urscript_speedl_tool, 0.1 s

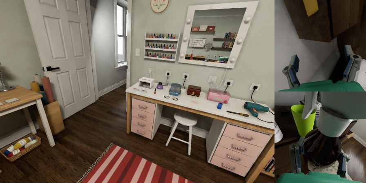R 1117 298 2244, -82 41 -39, -43 0 90, 81. L 1648 276 1887, -31 71 -63, 31 70 64, 116. Base. Camera 1353, 2 40 92, 100 -5 0

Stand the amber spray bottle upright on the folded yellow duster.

speedl(in_tool([-0.057, -0.234, -0.129, 0.46, -0.06, -0.23]), a=5) # right
rq_move(98) # right
speedl(in_tool([-0.003, 0.001, 0.000, 0.00, 0.00, 0.00]), a=5) # left
rq_move(0) # left
set_base([0.000, 0.000, 0.00])
